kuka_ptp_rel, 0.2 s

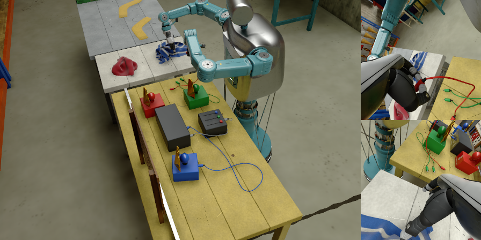R joints 72 80 -68 88 110 -88 -72, 387 -465 922, -21 -21 -96, 13 96 -24, 72, tips 15 -12 123, 15 105 124, 6 44 74. L joints 102 4 -80 99 95 -61 -19, 363 -150 1055, 19 -7 -98, 36 93 0, 2, tips 18 -34 106, 18 -58 107, 6 -45 63. Torso joints 281. Base. Camera 788 1453 2159, -15 -69 -71, -96 26 -6

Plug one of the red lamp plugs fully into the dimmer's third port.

R: PTP_REL {A1 -0.02, A2 0.06, A3 0.00, A4 0.07, A5 0.02, A6 0.04, A7 -0.01}
R: GRIP(71.9)
L: PTP_REL {A1 3.72, A2 -0.07, A3 2.54, A4 2.06, A5 0.07, A6 -1.71, A7 3.76}
L: GRIP(0.0)
